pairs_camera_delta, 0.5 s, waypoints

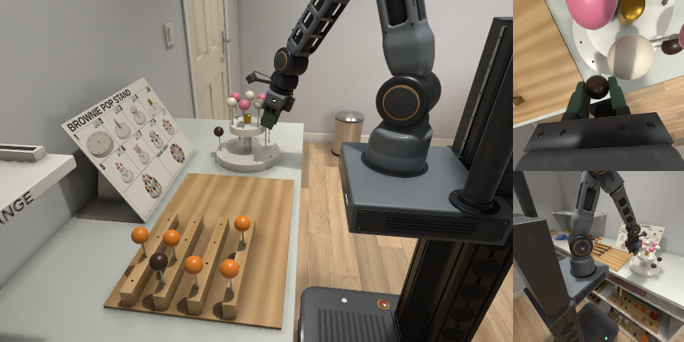R 39 -151 993, -29 77 57, 34 -47 81, 32. Base. Camera 539, -1 -86 -50

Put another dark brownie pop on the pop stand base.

position x=+22 y=+5 z=+49 rotation rx=+0.3 ry=-8.4 rz=-5.5 grip=-4 | base forward=+0 left=+0 turn_left=+0.0
